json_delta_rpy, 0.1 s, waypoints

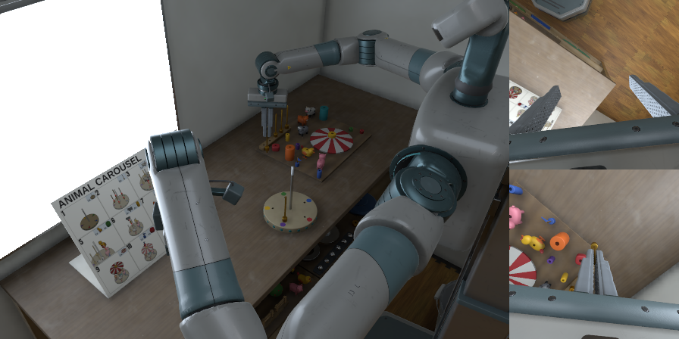R 661 -302 884, 1 -1 -100, 91 42 0, 4. L 385 482 1153, 0 0 -100, -55 83 0, 128. Base. Camera 19 877 1818, 39 -67 -63, -86 -50 -1

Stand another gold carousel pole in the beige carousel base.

{"right": {"position": {"x": -87.7, "y": 41.4, "z": 4.2}, "rotation": {"roll": 0.4, "pitch": 0.3, "yaw": -1.8}, "grip": 0.00}, "left": {"position": {"x": -0.8, "y": -0.5, "z": 0.5}, "rotation": {"roll": 0.1, "pitch": 0.5, "yaw": -0.6}}, "base": {"forward": 0.2, "left": 0.0, "turn_left": 0.0}}
